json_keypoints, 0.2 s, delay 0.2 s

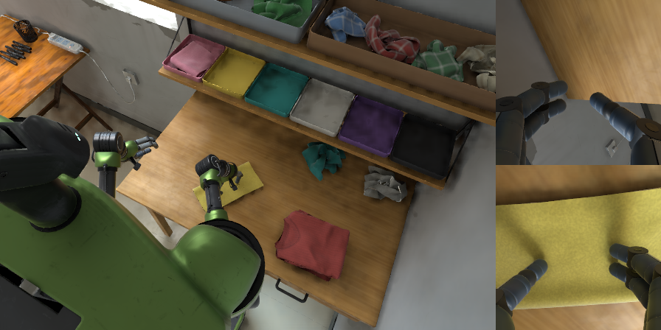R 513 39 788, 0 0 -100, -85 53 0, 68, tips 0 -43 145, 12 42 147, -12 41 146. L 440 338 971, 74 -20 -64, -49 49 -72, 25, tips 0 21 145, 12 -20 146, -12 -20 146. Base. Camera 3 -305 2017, 45 22 -86, 46 -89 1
{"right": {"points": [513.0, 39.0, 908.1, 550.5, 15.5, 788.3, 476.4, 62.1, 787.9], "thumb": [0.0, -43.1, 145.5], "index": [11.5, 41.5, 146.6], "middle": [-11.5, 41.4, 146.3]}, "left": {"points": [351.4, 361.3, 1048.4, 429.4, 348.5, 955.3, 451.4, 326.8, 987.4], "thumb": [0.0, 21.5, 145.2], "index": [11.5, -19.9, 146.3], "middle": [-11.5, -20.4, 146.1]}, "base": [0.0, 0.0, 0.000]}

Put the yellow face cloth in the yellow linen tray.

{"right": {"points": [512.5, 38.1, 898.5, 550.2, 14.7, 778.6, 475.9, 61.4, 778.3], "thumb": [0.0, -42.6, 145.3], "index": [11.5, 41.9, 146.6], "middle": [-11.5, 41.8, 146.3]}, "left": {"points": [351.5, 361.3, 1048.4, 429.4, 348.6, 955.3, 451.4, 326.8, 987.4], "thumb": [0.0, 22.2, 145.2], "index": [11.5, -20.0, 146.3]}, "base": [0.1, 0.0, 0.000]}
